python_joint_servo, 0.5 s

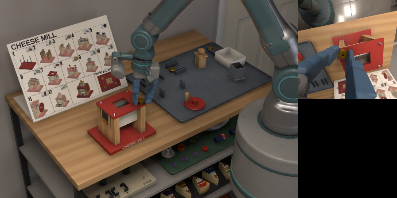R joints -40 26 117 5 31 63, 400 331 154, 4 10 -99, 44 89 11, 25. Torso joints 269. Base. Camera -759 1073 1165, 67 -45 -59, -56 -83 1
arm.servo_j([-0.706, 0.460, 2.050, 0.090, 0.535, 1.091])
arm.gripper.move(0.025)
torso.move(0.269)
base.move(0.000, 0.000, 0.000)

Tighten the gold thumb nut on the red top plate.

arm.servo_j([-0.721, 0.461, 2.051, -0.032, 0.525, 1.787])
arm.gripper.move(0.000)
